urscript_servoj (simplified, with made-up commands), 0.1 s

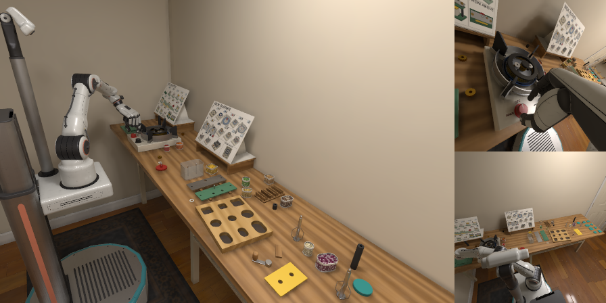R joints -61 40 74 -65 98 87, 478 490 105, -1 0 -100, 69 -72 -1, 25, tips 22 34 177, 22 97 179, 9 64 93, -14 57 83, -31 58 75. Torso joints 530. Base. Camera -11 -1285 748, 55 73 -41, 81 -59 5
servoj([-1.0689, 0.6907, 1.2829, -1.1283, 1.7058, 1.5270])
rq_move(209)
set_thumb([0.022, 0.034, 0.177])
set_index([0.022, 0.097, 0.179])
set_middle([0.009, 0.064, 0.093])
set_ring([-0.014, 0.057, 0.083])
set_little([-0.031, 0.058, 0.075])
set_torso([0.530])
set_base([0.000, 0.000, 0.0000])

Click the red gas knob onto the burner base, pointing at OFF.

servoj([-1.0706, 0.6761, 1.2631, -1.1429, 1.7485, 1.4885])
rq_move(210)
set_thumb([0.022, 0.035, 0.176])
set_index([0.022, 0.097, 0.178])
set_middle([0.009, 0.062, 0.100])
set_ring([-0.014, 0.058, 0.088])
set_little([-0.030, 0.057, 0.079])
set_base([0.000, 0.000, 0.0002])
